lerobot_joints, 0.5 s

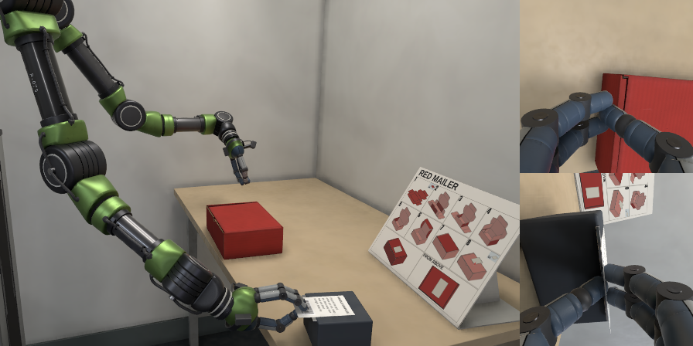R joints 44 11 52 56 -30 -75, 587 -541 76, 98 -19 0, 0 0 100, 0, tips 0 -7 144, 12 5 146, -12 5 146. L joints 11 28 61 60 -88 74, 678 186 153, 24 -30 -92, 0 -95 31, 0, tips 0 2 144, 12 -3 146, -12 -4 146. Torso joints 757. Base. Camera 255 -1285 553, 30 92 -24, 95 -30 2
{"right_j1.pos": 44.3, "right_j2.pos": 10.9, "right_j3.pos": 52.2, "right_j4.pos": 55.9, "right_j5.pos": -30.3, "right_j6.pos": -74.8, "right_grip.pos": 0, "right_thumb_x.pos": 0.0, "right_thumb_y.pos": -7.3, "right_thumb_z.pos": 144.2, "right_index_x.pos": 11.5, "right_index_y.pos": 5.0, "right_index_z.pos": 146.1, "right_middle_x.pos": -11.5, "right_middle_y.pos": 4.9, "right_middle_z.pos": 146.1, "left_j1.pos": 10.6, "left_j2.pos": 27.7, "left_j3.pos": 61.0, "left_j4.pos": 59.7, "left_j5.pos": -87.9, "left_j6.pos": 74.3, "left_grip.pos": 0, "left_thumb_x.pos": 0.0, "left_thumb_y.pos": 2.0, "left_thumb_z.pos": 143.9, "left_index_x.pos": 11.5, "left_index_y.pos": -3.5, "left_index_z.pos": 145.7, "left_middle_x.pos": -11.5, "left_middle_y.pos": -3.8, "left_middle_z.pos": 145.5, "t1.pos": 756.6, "forward.pos": 0.0, "left.pos": 0.0, "turn_left.pos": 0.0}

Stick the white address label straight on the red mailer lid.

{"right_j1.pos": 44.1, "right_j2.pos": 11.4, "right_j3.pos": 51.6, "right_j4.pos": 56.7, "right_j5.pos": -29.8, "right_j6.pos": -75.6, "right_grip.pos": 0, "right_thumb_x.pos": 0.0, "right_thumb_y.pos": 5.2, "right_thumb_z.pos": 137.9, "right_index_x.pos": 11.5, "right_index_y.pos": -7.8, "right_index_z.pos": 139.2, "right_middle_x.pos": -11.5, "right_middle_y.pos": -7.8, "right_middle_z.pos": 139.4, "left_j1.pos": 10.6, "left_j2.pos": 27.9, "left_j3.pos": 60.7, "left_j4.pos": 59.7, "left_j5.pos": -87.8, "left_j6.pos": 74.2, "left_grip.pos": 0, "left_thumb_x.pos": 0.0, "left_thumb_y.pos": -8.0, "left_thumb_z.pos": 138.9, "left_index_x.pos": 11.5, "left_index_y.pos": 4.9, "left_index_z.pos": 141.5, "left_middle_x.pos": -11.5, "left_middle_y.pos": 4.0, "left_middle_z.pos": 141.5, "t1.pos": 756.5, "forward.pos": -0.4, "left.pos": 0.1, "turn_left.pos": 0.0}
